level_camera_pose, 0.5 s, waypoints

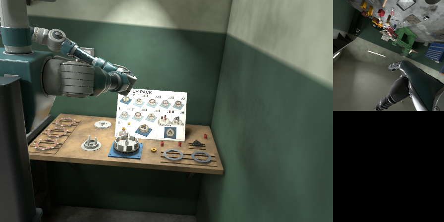R -646 97 1077, -64 -77 -3, -68 58 -45, 96, tips 15 -12 123, 23 106 124, 6 106 125, -10 40 66, -21 39 60. Base. Camera 757, 3 38 92, 100 -9 0
R338524519436423497432558455096t500500500i500500500m500500500r500500500l500500500 B500500500

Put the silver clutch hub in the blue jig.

R361535553468432566414492450096i499500500l500500501 B500499500
